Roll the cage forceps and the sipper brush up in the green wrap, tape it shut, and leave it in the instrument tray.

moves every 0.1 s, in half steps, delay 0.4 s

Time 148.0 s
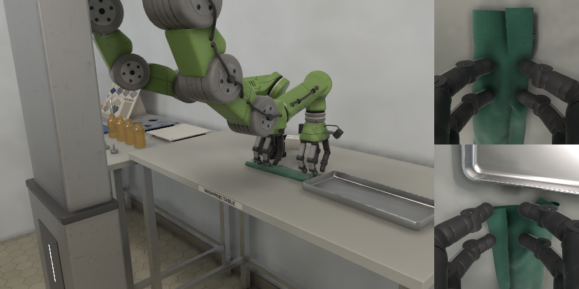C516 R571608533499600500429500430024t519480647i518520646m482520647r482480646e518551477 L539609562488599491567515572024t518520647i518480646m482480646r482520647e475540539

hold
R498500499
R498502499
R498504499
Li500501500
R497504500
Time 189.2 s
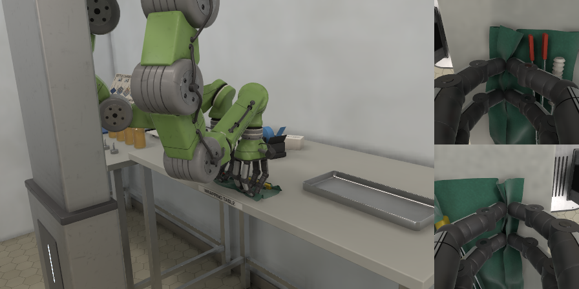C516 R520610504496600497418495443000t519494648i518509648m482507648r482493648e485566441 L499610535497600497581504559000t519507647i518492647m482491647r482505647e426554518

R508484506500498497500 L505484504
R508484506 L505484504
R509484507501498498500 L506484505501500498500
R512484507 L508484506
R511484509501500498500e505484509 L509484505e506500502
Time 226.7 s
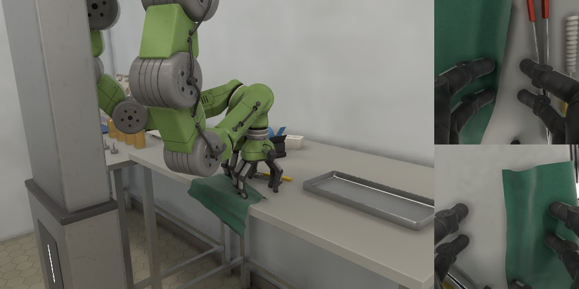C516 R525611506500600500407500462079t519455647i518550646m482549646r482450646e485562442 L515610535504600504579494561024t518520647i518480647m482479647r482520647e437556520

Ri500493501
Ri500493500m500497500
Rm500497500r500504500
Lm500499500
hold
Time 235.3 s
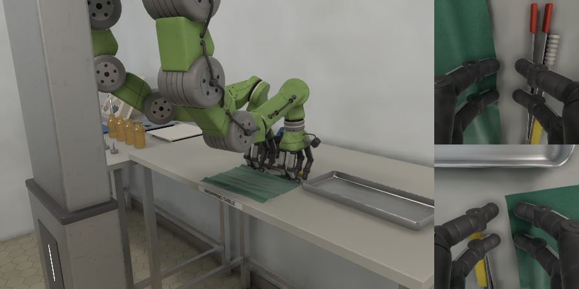C516 R557611528506600505421508439014t518485647i518515646m482515646r482485647e504557465 L533610556508600506579491561014t518515646i518485647m482485647r482515647e455552528

R496480499499500502500t500488500i500515500m500511500r500488500 L497486498499498502500i500492500m500493500
R496474499498500503500i500512500 L496478499498498503500i500493500
R497476500498500503500i500506500r500493500 L494474501496500505500t500501500i500499500m500499500
R497484508498500503500 L488478503
R495488516498500503500 L480482510498498503500i500502500
R492492532498500503500 L468488515496496505500
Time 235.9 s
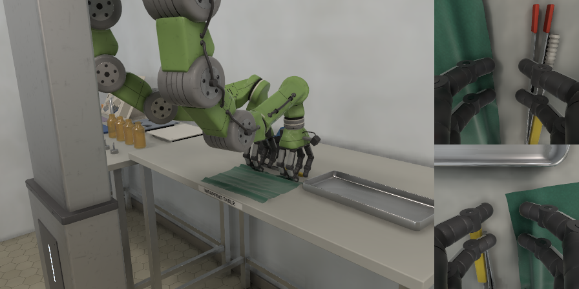C516 R556608528506600505421508439031t518477647i518524647m482522646r482478647e504557466 L533609556507600505578491561024t518520646i518479647m482480647r482519647e455552528

R488494547498498503500 L458486521496496505500
R487496559498498503500 L451488523496494505500
R484496559498500503500 L450488524498494503500
R486494553499500502500 L457492519498494503500
R488494541499500502500 L465494516500494503500
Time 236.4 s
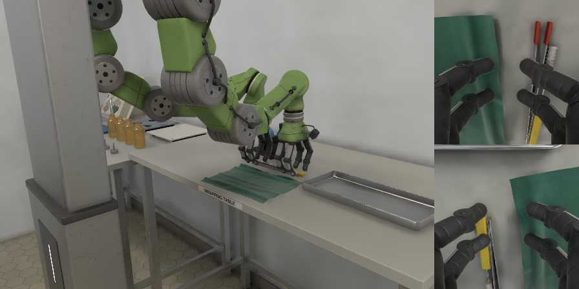C516 R555605534503600502421503439038t518473647i518527647m482526646r482473647e508553472 L527604559503600502578496563024t518520647i518480647m482480647r482520647e454550530

R490498525 L478496508
R493502515 L490498503
R494510508 L496500499499498502500
R496514505
R496520502 L497500500500498500500
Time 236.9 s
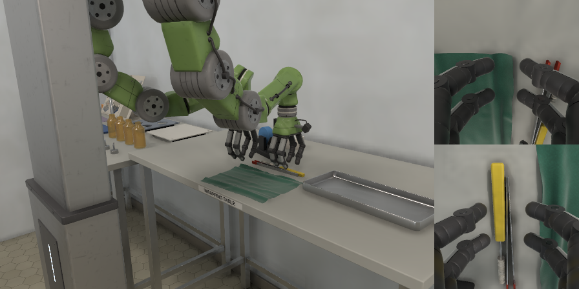C516 R552605546500600500421500439038t518473647i518527647m482527646r482473647e510549481 L518602564501600501574498567024t518520647i518480647m482480647r482520647e448551530

R497524500
R496520499
hold
hold
hold
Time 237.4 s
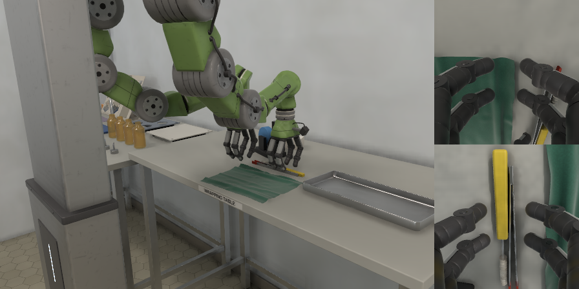C516 R551609548500600500421500439038t518473647i518527647m482527646r482473647e510548483 L517602564501600501574499568024t518520647i518480647m482480647r482520647e448551530

L498498499
hold
hold
R498498496
hold
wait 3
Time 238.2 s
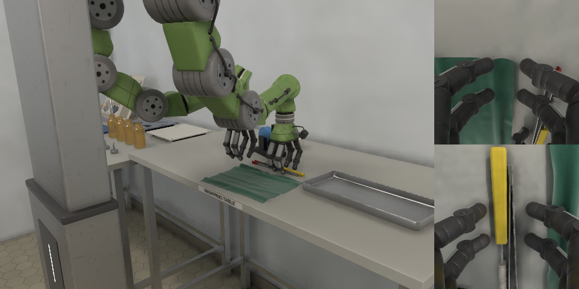C516 R551610548501600500421500439038t518473647i518527647m482527646r482473647e510549483 L517602564501600501574499568024t518520647i518480647m482480647r482520647e448551530

R498502499
R498504499
R498504499
R500502500
R498502499
R500498497
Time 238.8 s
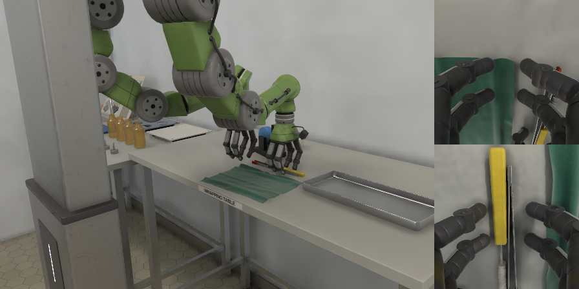C516 R551611548501600500421500439038t518473647i518527647m482527646r482473647e510549482 L517602564501600501574499568024t518520647i518480647m482480647r482520647e448551530

hold
hold
R498498499
hold
hold
Rt500505500i500496500m500496500r500504500
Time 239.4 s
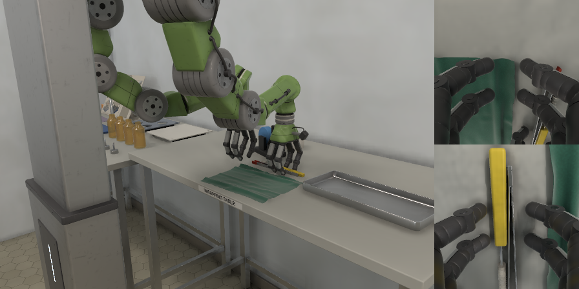C516 R551611548500600500421500439037t518473647i518527647m482527646r482473647e510549483 L517602564501600501574499568024t518520647i518480647m482480647r482520647e448551530

R498500499i500495500r500505500
Rt500506500i500495500m500496500r500505500
Rt500506500i500495500m500496500r500505500
Rt500506500i500495500m500496500r500505500
Rt500506500i500495500m500496500r500505500
Rt500506500i500495500m500496500r500505500
Rt500502499i500498499m500498499r500502499
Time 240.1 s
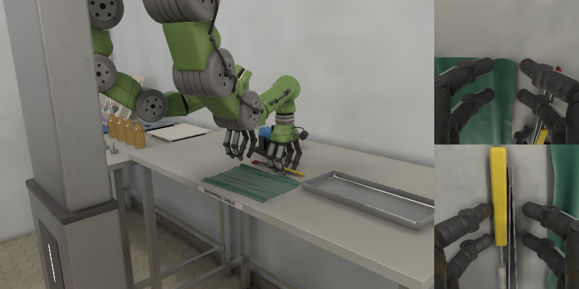C516 R551611548501600500421501439028t518478647i518523646m482523646r482477646e510549483 L517602564501600501574499568024t518520647i518480647m482480647r482520647e448551530

Rt500506497i500491497m500492497r500508497
Rt500510495i500485494m500485494r500514494
Rt500512495i500483493m500483494r500516494
hold
hold
hold
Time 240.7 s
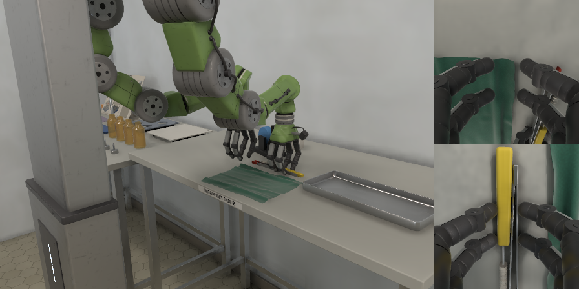C516 R551611548501600500421500439018t518485646i518518646m482519646r482483646e510549483 L517602564501600501574499568024t518520647i518480647m482480647r482520647e448551530

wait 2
R498494496e502512501 Le503510502
R498488496
R498484496
R498482499
R497486498
R498484499502498501500
R498484496
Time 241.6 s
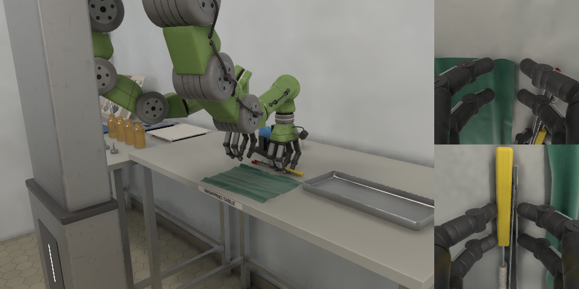C516 R551609548501600500421501439017t518485646i518518646m482519646r482483646e510551482 L517602564501600501574499568024t518520647i518480647m482480647r482520647e448552530

R498486496
hold
hold
hold
R497496490 L498486499
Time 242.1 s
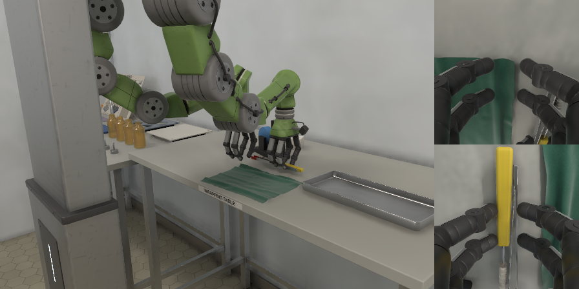C516 R551606548500600501422501438017t518485646i518518646m482519646r482483646e510550482 L517602564501600501574499568024t518520647i518480647m482480647r482520647e448552530

R498494483 L500474500
R496494476499498502500 L500468500
R493494477 L500472497
R490496477500498500500 L500476497
R487498477498498499500 L498484499
R484500475498496499500
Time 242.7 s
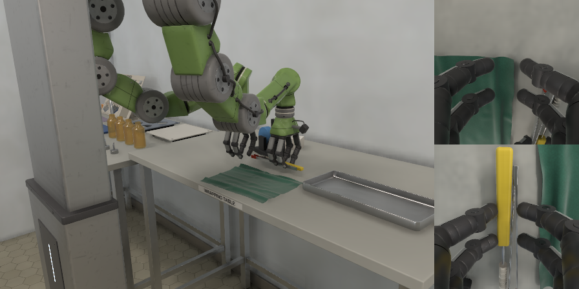C516 R551605546500600501422500438017t518485646i518518646m482519646r482483646e509551480 L517599564501600501574499568024t518520647i518480647m482480647r482520647e448551530

R480498474
R474498469500496500500
R469500465500496500500 L497498498
R463500463499494502500
R461500462
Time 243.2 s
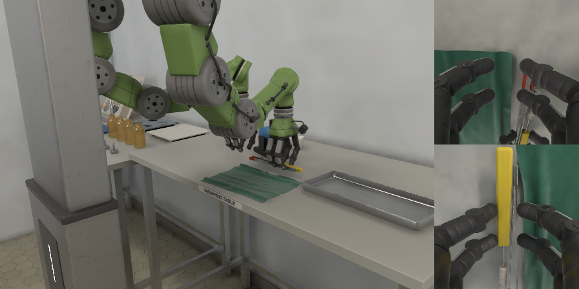C516 R548605540500600500423500436017t518485646i518518646m482519646r482483646e506554475 L517595564501600501574499568024t518520647i518480647m482480647r482520647e449549530

R464498464500496500500
R468500467500496500500
R473500473 L500498497
R476502479499498502500
R482504484
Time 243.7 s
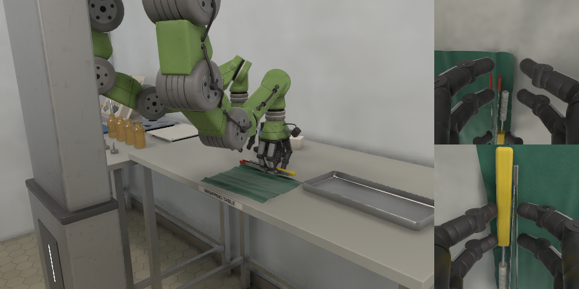C516 R539605531500600500426500433017t518485646i518518646m482519646r482483646e499558466 L517595564501600501574499568024t518520647i518480647m482480647r482520647e449549530

R486506489500498500500 L498498496
R491510493
R492512494
R495516493
R495516496
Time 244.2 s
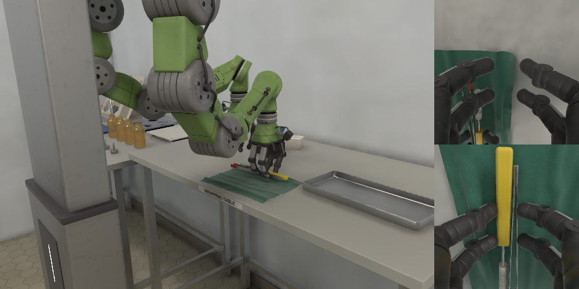C516 R534605526500600500427500432017t518485646i518518646m482519646r482483646e496559460 L517595564501600501574499568024t518520647i518480647m482480647r482520647e449549530

R498512496
hold
hold
R498498499 L497500498
hold
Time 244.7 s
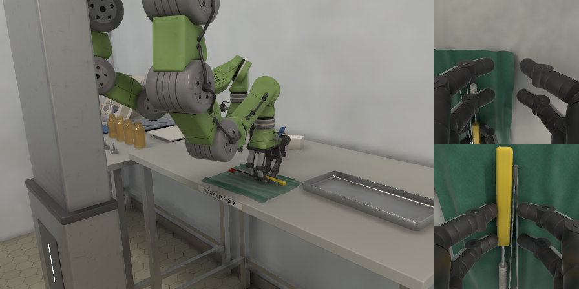C516 R532609525500600500427500431017t518485646i518518646m482519646r482483646e495561459 L517595564501600501574499568024t518520647i518480647m482480647r482520647e449549530

R498500499
R498502499
R498504499
R498504499
R500504497
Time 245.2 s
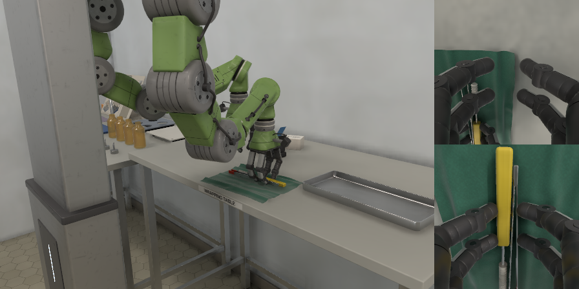C516 R532610525500600500427500431017t518485646i518518646m482519646r482483646e495561459 L517595564501600501574499568024t518520647i518480647m482480647r482520647e448549530

R500502497
hold
R498500499
hold
R498498499
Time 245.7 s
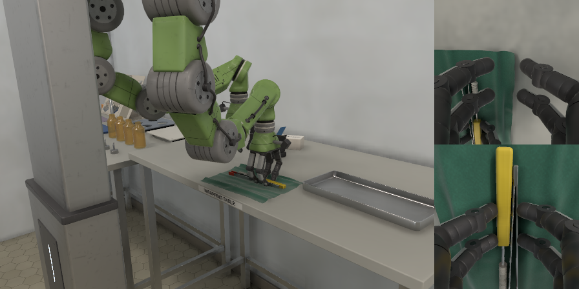C516 R532611525500600500428500431017t518485646i518518646m482519646r482483646e494561459 L517595564501600501574499568024t518520647i518480647m482480647r482520647e449549530

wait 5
Ri500484494
Rt500509496i500487495m500487495r500513495
Rt500501498i500495498m500495498r500504498
Rt500494500i500503500m500503500r500496500
Rt500493501i500505501m500504501r500494501
Rt500493501i500506501m500505501r500494501
Rt500497501i500504501m500503501r500496501
Rt500499500i500501500r500498500
R498496499t500503500i500497500m500497500r500503500
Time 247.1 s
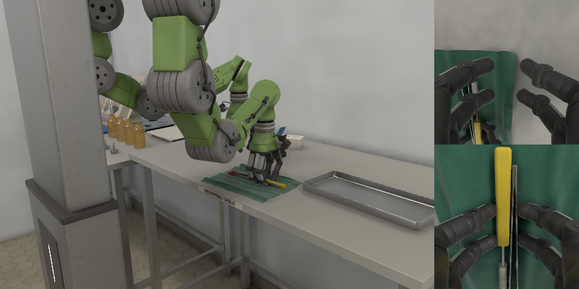C516 R532611525500600500427500431022t518481646i518519646m482520646r482480646e494561459 L517595564501600501574499568024t518520647i518480647m482480647r482520647e449549530

R498488499t500504499i500495499m500495499r500505499 L500502497
R498478499t500508498i500489497m500488497r500512497 L501504496
R500474497t500512496i500483494m500483494r500517494 L501506496
R500476497t500499501i500502501m500502501r500498501 L504506495
R501482498t500495502 L504508495
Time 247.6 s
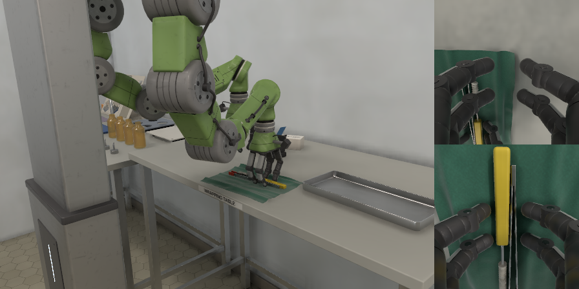C516 R532610525500600500427500431028t518478647i518522647m482522647r482478647e494561459 L517595564501600501574499568024t518520647i518480647m482480647r482520647e449549530

R503488500 L504508495
R506496502 L504510495
R508500503 L505512494
R515500507 L506514492
R522500507 L509512492
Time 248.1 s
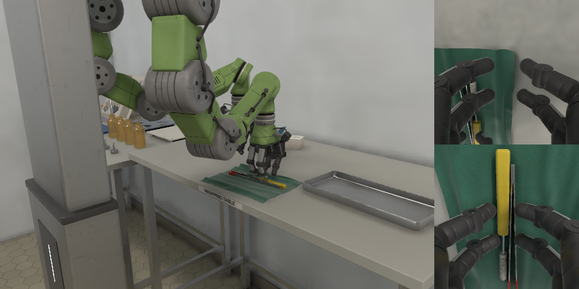C516 R533605524500600500427500431020t518481646i518518646m482517646r482483646e495560459 L518597563501600501574499568024t518520647i518480647m482480647r482520647e449550530

R528498509 L509514492500498500500
R533498510 L509516492
R537498514 L511516493
R540502517 L512516491
R545502517 L513516490
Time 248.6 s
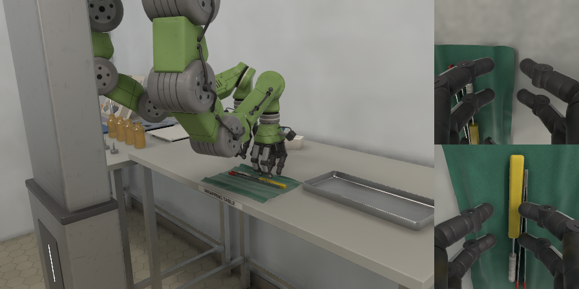C516 R537605526500600500428500431024t518480647i518520647m482520647r482480647e498559463 L520601561501600501573499568024t518520647i518480647m482480647r482520647e450551530

R544502515 L513516490
R528500509 L509510492
hold
hold
R497498498
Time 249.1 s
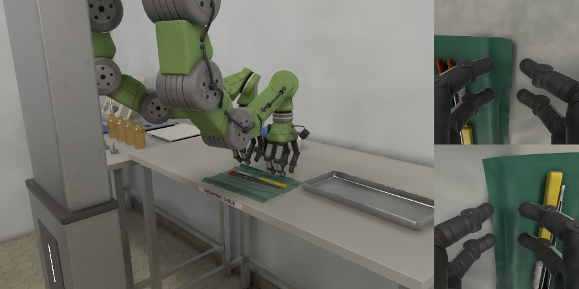C516 R547606530500600500427499431024t518480647i518520647m482520647r482480647e503556468 L523605560500600501573499568024t518520647i518480647m482480647r482520647e452552530

hold
hold
hold
R497500500
R497500500
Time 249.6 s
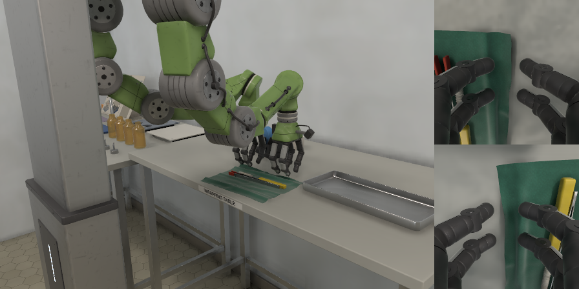C516 R550606531500600500427500431024t518480647i518520647m482520647r482480647e505556470 L524606559501600501573499568024t518520647i518480647m482480647r482520647e453553530

hold
hold
R498502499501498498500 L498502499
R500506500 L500506500500498500500
R500508500500496500500 L500508500
R500508500 L502508501
